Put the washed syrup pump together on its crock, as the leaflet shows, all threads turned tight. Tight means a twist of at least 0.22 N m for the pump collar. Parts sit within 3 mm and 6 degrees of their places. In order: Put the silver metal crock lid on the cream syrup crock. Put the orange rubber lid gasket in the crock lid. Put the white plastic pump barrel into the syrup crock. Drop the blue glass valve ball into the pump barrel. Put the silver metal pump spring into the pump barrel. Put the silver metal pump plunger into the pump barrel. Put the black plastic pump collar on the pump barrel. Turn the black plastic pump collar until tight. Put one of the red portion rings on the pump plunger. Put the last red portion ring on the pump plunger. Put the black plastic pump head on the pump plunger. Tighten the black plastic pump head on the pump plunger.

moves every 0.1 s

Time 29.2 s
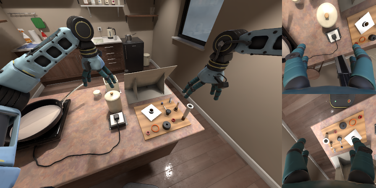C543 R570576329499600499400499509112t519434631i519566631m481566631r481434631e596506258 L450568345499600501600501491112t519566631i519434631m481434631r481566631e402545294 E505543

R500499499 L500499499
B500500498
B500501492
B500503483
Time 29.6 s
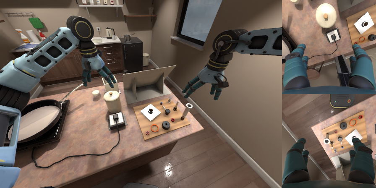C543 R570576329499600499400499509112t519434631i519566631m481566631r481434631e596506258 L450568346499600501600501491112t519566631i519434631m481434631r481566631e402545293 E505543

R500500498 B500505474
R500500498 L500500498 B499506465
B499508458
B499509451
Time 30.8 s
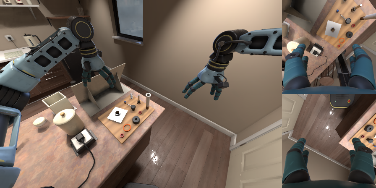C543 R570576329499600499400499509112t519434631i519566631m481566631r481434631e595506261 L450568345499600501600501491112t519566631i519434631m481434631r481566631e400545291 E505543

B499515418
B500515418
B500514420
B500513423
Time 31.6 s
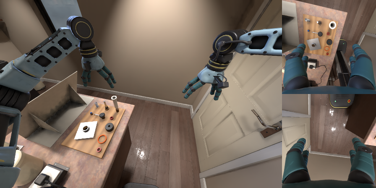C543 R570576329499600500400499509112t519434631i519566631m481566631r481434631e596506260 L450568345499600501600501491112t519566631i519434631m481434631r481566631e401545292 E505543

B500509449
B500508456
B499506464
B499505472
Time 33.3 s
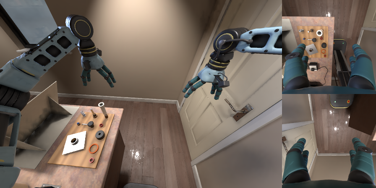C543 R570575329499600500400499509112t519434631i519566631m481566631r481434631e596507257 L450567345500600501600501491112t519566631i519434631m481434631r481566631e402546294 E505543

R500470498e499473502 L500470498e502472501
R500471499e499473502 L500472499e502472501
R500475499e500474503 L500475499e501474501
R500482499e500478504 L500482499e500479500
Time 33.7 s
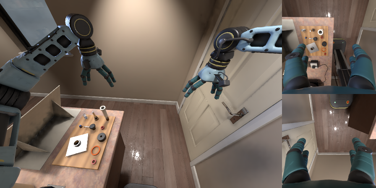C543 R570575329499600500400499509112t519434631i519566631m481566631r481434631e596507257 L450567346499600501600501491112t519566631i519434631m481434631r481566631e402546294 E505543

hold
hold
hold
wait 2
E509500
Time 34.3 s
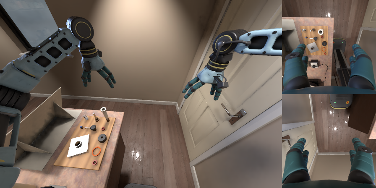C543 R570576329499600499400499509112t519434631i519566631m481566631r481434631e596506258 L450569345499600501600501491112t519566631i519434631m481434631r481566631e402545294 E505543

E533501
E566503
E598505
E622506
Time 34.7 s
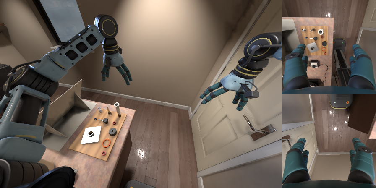C543 R591576311499600500405499531112t519434631i519566631m481566631r481434631e600506235 L478568353500600501595501469112t519566631i519434631m481434631r481566631e419545314 E518543

E633506
E629506
E609505
E577503
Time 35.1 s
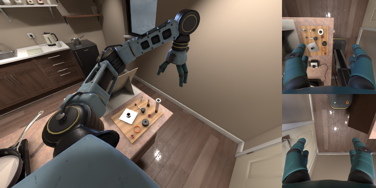C545 R621575250499600500435499576112t519434631i519566631m481566631r481434631e589505181 L547568346500600501565501424112t519566631i519434631m481434631r481566631e476545343 E549545

hold
hold
hold
hold
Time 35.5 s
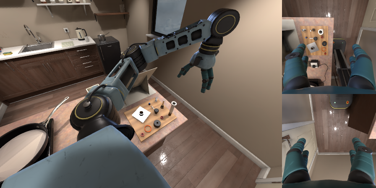C545 R623575232499600500447499585112t519434631i519566631m481566631r481434631e581505169 L563568338501600501553501415112t519566631i519434631m481434631r481566631e493545345 E558545

hold
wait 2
L492500504500498500500e493497502
L485501510500495500500e483494504
L473503519500490500500e469492506
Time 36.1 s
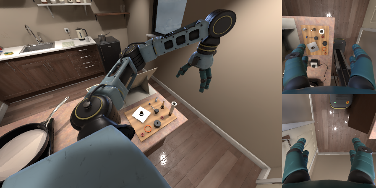C545 R623576232499600500447499585112t519434631i519566631m481566631r481434631e581505169 L561568340501600501556501417112t519566631i519434631m481434631r481566631e491544346 E558545

L463505526500487500500e459491507
L456506531500485500500
L454506533500484500500e454499504
L453508534500483500500
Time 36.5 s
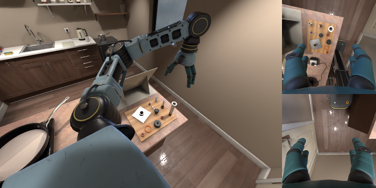C545 R623575232499600500447499585112t519434631i519566631m481566631r481434631e582505169 L548570350501600501568500427112t519566631i519434631m481434631r481566631e477542348 E558545

L454508535500483500500
L454508535500483501500
L454507535500483501500
L453507536500483501500
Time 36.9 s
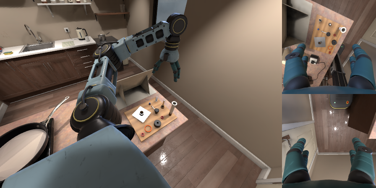C545 R623575232499600500447499585112t519434631i519566631m481566631r481434631e581505169 L534572362500600501581500441112t519566631i519434631m481434631r481566631e464544348 E558545

L453508536500483500500
L453508535500483500500
L453508535501483501500
L453507533501483501500
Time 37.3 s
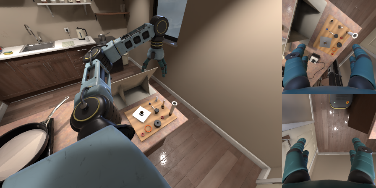C545 R623575232499600500447499585112t519434631i519566631m481566631r481434631e582505169 L519575374500600501590500457112t519566631i519434631m481434631r481566631e453547346 E558545

L452507532501483501500
L451506531501482500500
L450505530500481500500
L449503528500479500500
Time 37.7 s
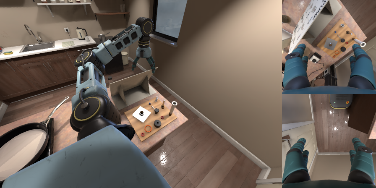C545 R623575232499600500447499585112t519434631i519566631m481566631r481434631e582505169 L504577385500600501597500476112t519566631i519434631m481434631r481566631e445550344 E558545

L449502526500478501500
L448502525501478501500
L448502524501478501500
L447502524501477501500
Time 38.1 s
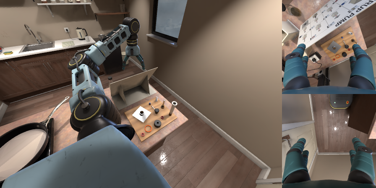C545 R623575232499600500447499585112t519434631i519566631m481566631r481434631e582505169 L487578394500600501600500501112t519566631i519434631m481434631r481566631e439551341 E558545

L448502524501477501500
L448501524500477501500
L448500525500477501500
L448499524501478501500
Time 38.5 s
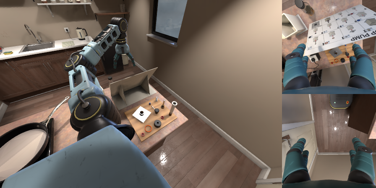C545 R623575232499600500447499585112t519434631i519566631m481566631r481434631e582505169 L470579403500600500597500526112t519566631i519434631m481434631r481566631e436551339 E558545

L449499524501478501500
L452499521501480501500
L458499517501482501500
L467499513501486501500
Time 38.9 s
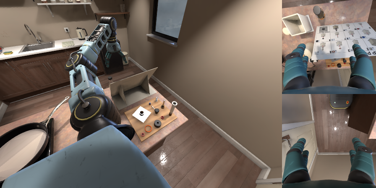C545 R623575232499600500447499585112t519434631i519566631m481566631r481434631e582505169 L455579410500600500589500546112t519566631i519434631m481434631r481566631e437551339 E558545

L476499509501489501500
L486499505
hold
L498499500
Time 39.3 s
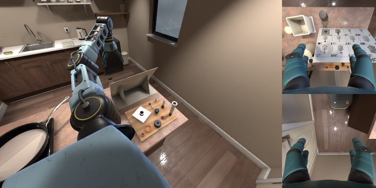C545 R623575232499600500447499585112t519434631i519566631m481566631r481434631e582505169 L450579413499600500585501553112t519566631i519434631m481434631r481566631e438550340 E558545

hold
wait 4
L500498497
L500498496
hold
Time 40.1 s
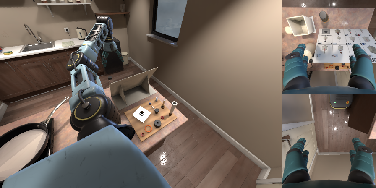C545 R623575232499600500447499585112t519434631i519566631m481566631r481434631e582505169 L450579412499600501585501553112t519566631i519434631m481434631r481566631e438550340 E558545

hold
hold
hold
L505500493500503500500t500499500i500501500m500501500r500499500
L511501486500507500500t500498500i500502500m500502500r500498500
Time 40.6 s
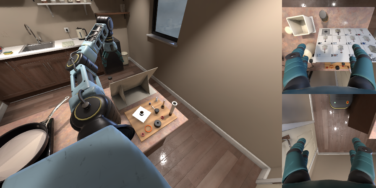C545 R623575232499600500447499585112t519434631i519566631m481566631r481434631e582505169 L451579412498600501586501552112t519566631i519434631m481434631r481566631e438550340 E558545

L521503475500512500500t500495502i500508503m500508503r500492503
L529504466500516500500t500496500i500504500m500504500r500496500
L536505458500519499500t500493502i500510503m500510503r500490503e479509485
Re501499501 L539505455499521499500t500498499i500501499m500501499r500499499
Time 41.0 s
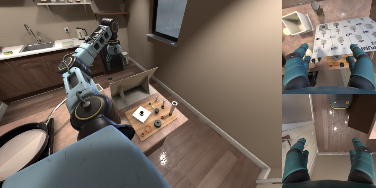C545 R623574232499600500447499585112t519434631i519566631m481566631r481434631e582505169 L461580402498600502593501536102t519559632i519442633m481442633r481559633e431551336 E558545

L540505454499522499500t500496501i500506501m500506501r500494501e487508489
Re501496501 L541504455498522499500t500489502i500517502m500517502r500482502
L541505455498522499500t500499500i500500499m500500499r500500499e494507495
Re501496501 L541504456498522499500t500493500i500511501m500511501r500489501
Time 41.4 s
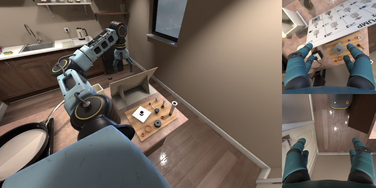C545 R623574232499600500447499585112t519434631i519566631m481566631r481434631e582505169 L474581388498600502599501513088t519554633i519449634m481449634r481550634e427552332 E558545

L539505456499522499500t500503497i500493497m500493497r500507497e499507499
Re501496501 L538505457499522499500t500498500i500505500m500505500r500495500
L535509457499522499500t500502499i500495498m500495498r500505498e501506501
Re501496501 L532514459499522499500t500495500i500506500m500506500r500494500
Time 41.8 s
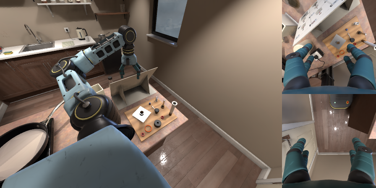C545 R623574232499600500447499585112t519434631i519566631m481566631r481434631e582505169 L486584375499600502599502489088t519553632i519449633m481449633r481550633e426553332 E558545

L529523463499522499500t500499499i500499498m500499498r500501498e501506500
Re501497501 L526530467499523499500t500498499i500501499m500501499r500500499
L523538471499523499500i500498499m500498499e501505501
Re501497500 L521542475499523499500t500492500i500510500m500510500r500490500
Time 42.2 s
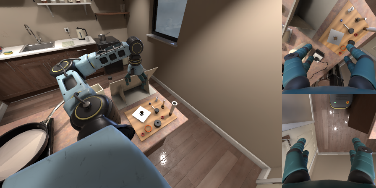C545 R623574232499600500447499585112t519434631i519566631m481566631r481434631e582505169 L494594365499600502594502465084t519550631i519450632m481450632r481550632e426554332 E558545

L520545476499523499500t500496500i500503500m500503500r500497500e502503502
Re502497501 L519546477499524499500t500495500i500503500m500503500r500497500
L517547478500523499500t500497500i500503500m500503500r500497500e505504504
Re501497501 L514548480500522499500t500491500i500514499m500514499r500486499
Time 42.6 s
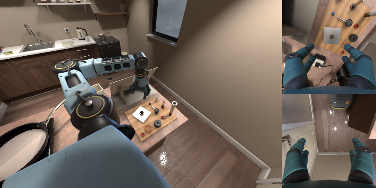C545 R623574232499600500447499585112t519434631i519566631m481566631r481434631e582505169 L501609358499600501582501442072t519544631i519456632m481456632r481544632e427553333 E558545

L510551484500519499500t500496500i500503500m500503500r500497500e506504505
Re501497501 L506553488500515499500t500496500i500503500m500503500r500497500
L503555492500513499500i500499500m500499500r500501500e508504507
Re501497501 L501554496500511499500
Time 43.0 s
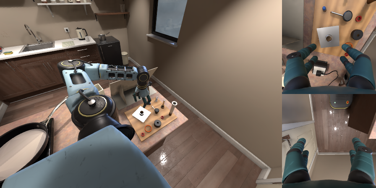C545 R623574232499600500447499585112t519434631i519566631m481566631r481434631e582505169 L503624355500600501572501431062t519539631i519461632m481461632r481539632e429554335 E558545

L500552498501510499500t500496499i500507499m500507499r500493499e511504508
L499546499501508499500t500500499i500500499m500500499r500500499
L499537498501506499500t500495499i500507499m500507499r500493499
L499526498500505499500t500500501i500499500m500499500r500501500
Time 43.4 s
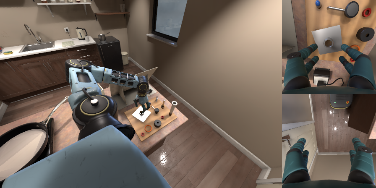C545 R623574232499600500447499585112t519434631i519566631m481566631r481434631e581505169 L503639354500600501565501424057t519537630i519464631m481464631r481536631e433554337 E558545

L499515498
hold
hold
Li500499500m500499500
hold
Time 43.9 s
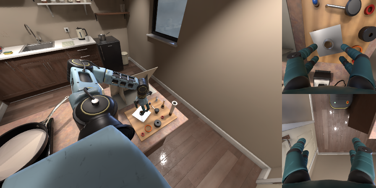C545 R623574232499600500447499585112t519434631i519566631m481566631r481434631e581505169 L503643354501600501563500422057t519537632i519463631m481463631r481536631e434555338 E558545

hold
hold
hold
L500499500
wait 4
L500505499
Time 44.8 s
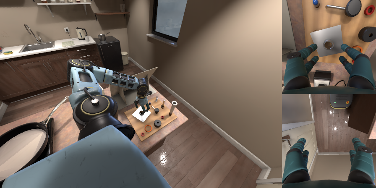C545 R623574232499600500447499585112t519434631i519566631m481566631r481434631e581505169 L503643354501600501563500422057t519537632i519463631m481463631r481536631e434555338 E558545

L500511499i500501500m500501500r500499500
L500520499t500496499i500507499m500507499r500493499
L499527500t500497499i500502500m500502500r500498500
L499529500t500495499i500507499m500507499r500493499
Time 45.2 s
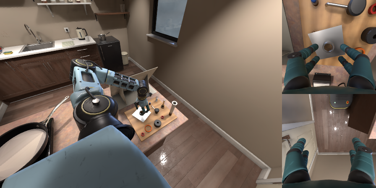C545 R623574232499600500447499585112t519434631i519566631m481566631r481434631e581505169 L503648354501600500563500422051t519535631i519467631m481467631r481533631e436555339 E558545

L501527500501500500500t500499500i500499500m500499500r500501500
L501521499
L501514499t500501501i500497501m500497501
L500508498
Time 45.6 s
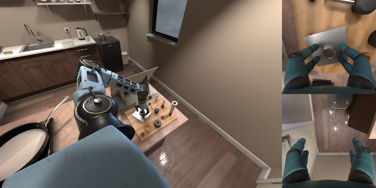C545 R623574232499600500447499585112t519434631i519566631m481566631r481434631e581505169 L504656355500600501563501422051t519533631i519467631m481467631r481533631e440557341 E558545

Lt500501500
L500501499
L500500499
hold
hold
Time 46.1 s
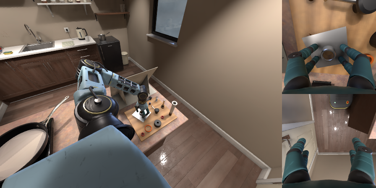C545 R623574232499600500447499585112t519434631i519566631m481566631r481434631e581505169 L504657355500600501563501422053t519534631i519465631m481465631r481534631e441557342 E558545

Lt500495500i500505500m500505500r500495501
hold
Lt500495500i500505500m500505500
Lt500495500i500505500m500505500r500495500
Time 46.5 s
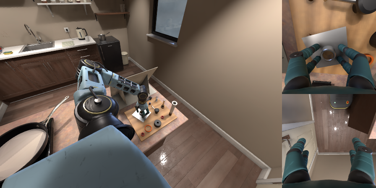C545 R623574232499600500447499585112t519434631i519566631m481566631r481434631e581505169 L504657355500600501563501422043t519530631i519470631m481470631r481529631e441557342 E558545

Lt500495500i500505500m500505500r500494500
Lt500495500i500506500m500506500r500494500
Lt500495500i500506500m500506500r500494500
Lt500495500i500506500m500506500r500494500
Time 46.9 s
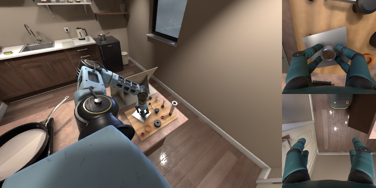C545 R623574232499600500447499585112t519434631i519566631m481566631r481434631e581505169 L504657355500600501563501422031t519523631i519476631m481476631r481523631e441557342 E558545

Lt500495500i500506500m500506500r500494500
Lt500495500i500506500m500506500r500494500
Lt500495500i500506500m500501500r500494500
Lt500495500i500506500r500497500
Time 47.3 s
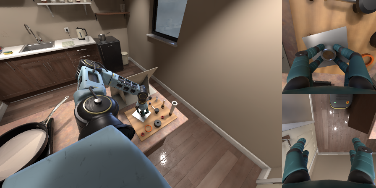C545 R623574232499600500447499585112t519434631i519566631m481566631r481434631e581505169 L504657355500600501563501422020t519517631i519481632m481479632r481518632e441557342 E558545

Lt500495500i500501499r500499499
Lt500495500m500500499
Lt500496498i500509497m500509497r500491497
Lt500487494i500526489m500525490r500475489
Lt500479488i500538479m500538480r500463479
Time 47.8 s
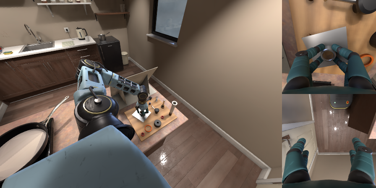C545 R623574232499600500447499585112t519434631i519566631m481566631r481434631e581505169 L504657355500600501563501422013t519513630i519483631m481480631r481516631e441557342 E558545

Lt500476486i500540474m500540476r500460474
Lt499478488i500536477
Li500534477m500538477
Lt498486492r500460474
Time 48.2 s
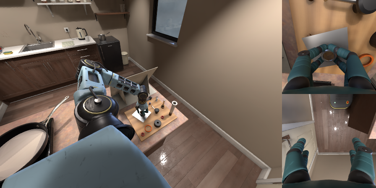C545 R623574232499600500447499585112t519434631i519566631m481566631r481434631e581505169 L504657355500600501563501422000t521504626i519489630m481482631r481516631e441557342 E558545

L500496498
L500489498
L500478499
L499465499
